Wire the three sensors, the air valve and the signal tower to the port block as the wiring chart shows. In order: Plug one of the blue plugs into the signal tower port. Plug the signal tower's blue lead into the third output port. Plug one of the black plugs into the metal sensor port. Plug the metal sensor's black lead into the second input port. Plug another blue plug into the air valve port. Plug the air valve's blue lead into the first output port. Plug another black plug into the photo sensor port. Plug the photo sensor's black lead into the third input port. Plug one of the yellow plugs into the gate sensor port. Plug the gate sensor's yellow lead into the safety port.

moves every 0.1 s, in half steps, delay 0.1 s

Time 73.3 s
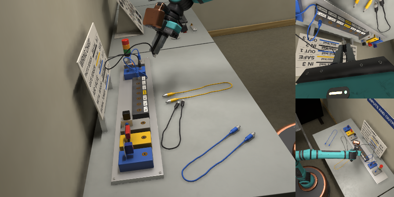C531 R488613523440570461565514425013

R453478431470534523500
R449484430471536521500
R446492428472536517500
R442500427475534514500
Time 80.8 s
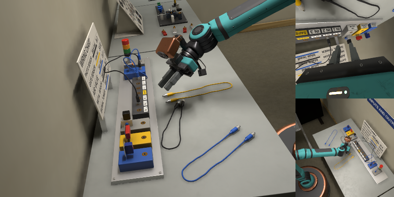C531 R497630483431552449554490416028

R568488449497458469500
R566492448500460466500
R564496449505462463500
R561498450508464462500
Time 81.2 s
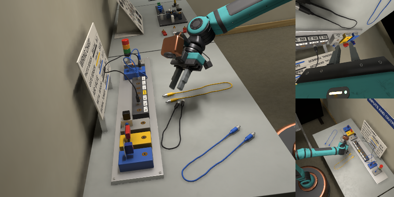C531 R507629475453561436568479430028

R559500452510466461500
R556502453515470461500
R554504452517472460500
R552506453522474459500
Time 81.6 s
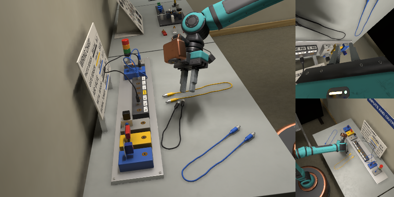C531 R516629468478572434574468441028

R549508454526478460500
R548508458529480462500
R547510460533482463500
R544510461534484466500
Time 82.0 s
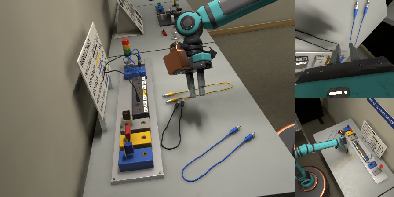C531 R524631461501582443573460444028

R542512462536488467500
R541514464539490470500
R540516466540492472500
R540518468543492476500
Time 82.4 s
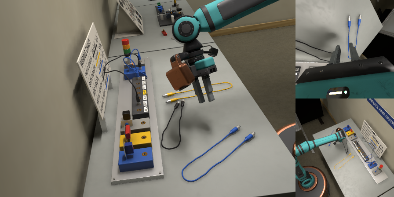C531 R530633455520590461570459441028

R539518470544494478500
R537520471546496479500
R534522472548498482500
R531524473548500486500
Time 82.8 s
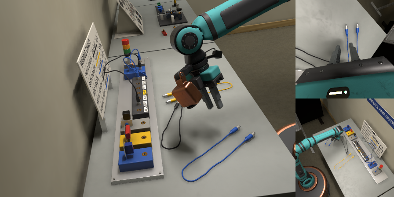C531 R536637450533593484567466434028

R531524475549500489500
R530526477550502493500
R531528480551502496500
R532530484549504499500
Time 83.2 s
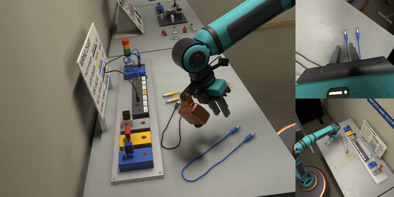C531 R540641446538592509565480426028

R531534490547504500500
R527536497536504501500
R523534502
R516524504
